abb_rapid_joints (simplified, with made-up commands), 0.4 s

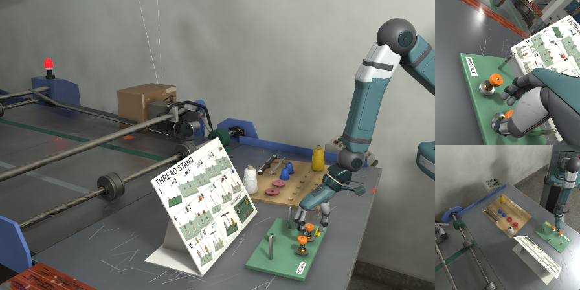R joints 0 40 130 -26 0, 520 12 74, 0 0 -100, 100 0 0, 37, tips 15 21 124, 24 72 125, 6 73 126. Torso joints 803. Base. Camera 1010 1162 757, -17 -93 -32, -98 18 -2
MoveAbsJ [0.4,39.6,129.9,-26.5,-0.4], v10, fine, tool0;
g_MoveTo 36.6;
Set_thumb [15.0,20.8,124.3];
Set_index [24.0,72.3,125.2];
Set_middle [6.3,72.6,125.5];
Set_torso [802.6];
Set_base [0.0,0.0,0.0];

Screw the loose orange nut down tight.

MoveAbsJ [2.0,40.4,130.5,-29.5,-19.5], v80, fine, tool0;
g_MoveTo 36.7;
Set_thumb [14.7,20.5,124.3];
Set_index [23.7,72.4,125.2];
Set_middle [6.6,72.0,125.3];
